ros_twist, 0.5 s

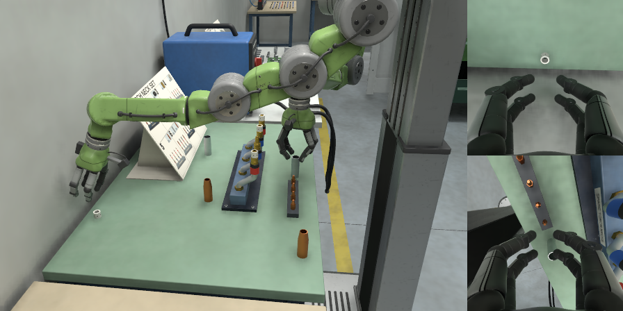R 199 1 109, 0 0 -100, 95 -33 0, 26, tips 18 -21 147, 18 21 147, -18 21 147, -18 -21 147. L 761 225 90, 37 0 -93, 0 100 0, 34, tips 18 25 147, 18 -25 147, -18 -25 147, -18 25 146. Base. Camera 230 1089 652, 13 -88 -45, -99 -13 -3

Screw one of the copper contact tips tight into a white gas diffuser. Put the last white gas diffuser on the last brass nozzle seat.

right_twist: {linear: {x: -0.001, y: 0.000, z: -0.079}, angular: {x: 0.00, y: 0.00, z: 0.00}}
right_gripper: {position: 0.025}
right_thumb: {thumb_x: 0.000, thumb_y: 0.000, thumb_z: 0.000}
right_index: {index_x: 0.000, index_y: 0.000, index_z: 0.000}
right_middle: {middle_x: 0.000, middle_y: 0.000, middle_z: 0.000}
right_ring: {ring_x: 0.000, ring_y: 0.000, ring_z: 0.000}
left_twist: {linear: {x: 0.001, y: 0.001, z: -0.079}, angular: {x: 0.00, y: 0.00, z: 0.00}}
left_gripper: {position: 0.035}
left_thumb: {thumb_x: 0.000, thumb_y: 0.000, thumb_z: 0.000}
left_index: {index_x: 0.000, index_y: 0.000, index_z: 0.000}
left_middle: {middle_x: 0.000, middle_y: 0.000, middle_z: 0.000}
left_ring: {ring_x: 0.000, ring_y: 0.000, ring_z: 0.000}
cmd_vel: {linear: {x: 0.000, y: 0.000}, angular: {z: 0.000}}
